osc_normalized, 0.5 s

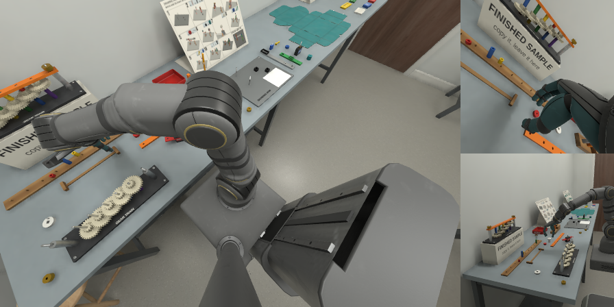R 451 210 114, 2 -1 -100, 98 -17 3, 38, tips 13 14 104, 20 65 106, 5 64 105. Base. Camera -16 113 551, 31 -32 -90, -72 -69 0

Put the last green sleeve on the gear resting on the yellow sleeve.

[0.004, 0.001, -0.002, 0.000, 0.000, 0.000, 0.05, 0.000, 0.000, 0.000, 0.000, 0.000, 0.000, 0.000, 0.000, 0.000, 0.341, -0.061, 0.001]
